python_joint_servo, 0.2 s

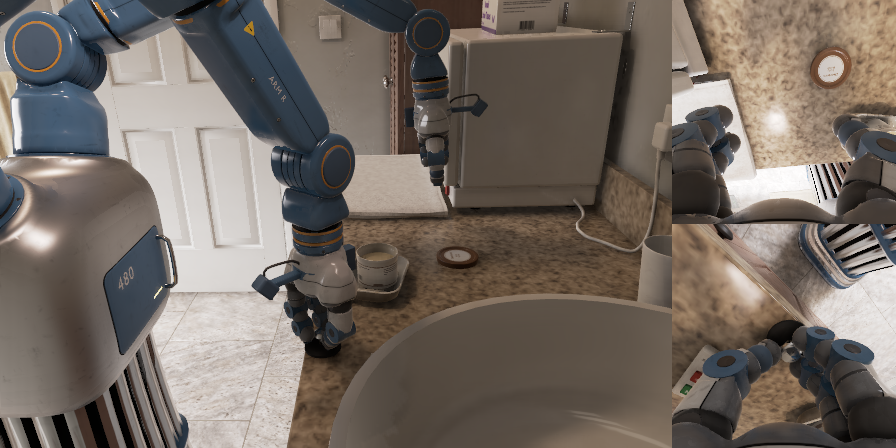R joints 3 56 7 104 -54 33 -79, 465 -113 34, 0 0 -100, -64 77 0, 8, tips 0 -14 116, 16 16 117, -16 16 118. L joints 2 59 -5 59 -18 56 90, 639 224 146, 9 -1 -100, -7 -100 0, 86, tips 0 55 116, 15 -54 118, -15 -54 117. Torso joints 281. Camera 534 -662 408, -8 92 -39, 100 6 -5
right.servo_j([0.048, 0.978, 0.128, 1.816, -0.946, 0.576, -1.378])
right.gripper.move(0.008)
right.move_thumb(0.000, -0.014, 0.116)
right.move_index(0.016, 0.016, 0.117)
right.move_middle(-0.016, 0.016, 0.118)
left.servo_j([0.035, 1.033, -0.088, 1.036, -0.310, 0.980, 1.569])
left.gripper.move(0.086)
left.move_thumb(0.000, 0.055, 0.116)
left.move_index(0.015, -0.054, 0.118)
left.move_middle(-0.015, -0.054, 0.117)
torso.move(0.281)

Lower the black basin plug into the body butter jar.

right.gripper.move(0.000)
right.move_thumb(0.000, -0.010, 0.115)
right.move_index(0.015, 0.014, 0.117)
right.move_middle(-0.015, 0.014, 0.117)
left.gripper.move(0.087)
